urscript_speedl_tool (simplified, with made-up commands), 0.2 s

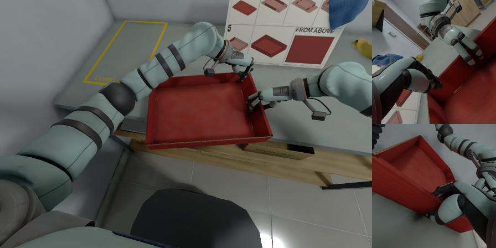R 220 430 275, -22 97 6, -94 -22 24, 15, tips 9 28 103, 24 52 104, 4 59 105. L 180 381 373, 30 95 0, -95 30 1, 0, tips 11 -48 99, 17 -33 101, 2 -42 105. Base. Head 12 48. Camera 1235, -5 89 46, 100 5 0

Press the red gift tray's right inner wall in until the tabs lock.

right: speedl(in_tool([0.000, 0.000, 0.000, 0.00, 0.00, 0.00]), a=5)
right: rq_move(254)
right: set_thumb([0.005, 0.008, -0.003])
right: set_index([0.003, 0.021, 0.012])
right: set_middle([0.000, -0.008, -0.004])
left: speedl(in_tool([0.006, 0.099, 0.055, -0.15, 0.01, -0.01]), a=5)
left: rq_move(255)
left: set_thumb([0.000, 0.000, 0.000])
left: set_index([0.000, 0.000, 0.000])
left: set_middle([0.000, 0.000, 0.000])
set_base([0.000, 0.000, 0.00])
set_head([0.00, 0.00])
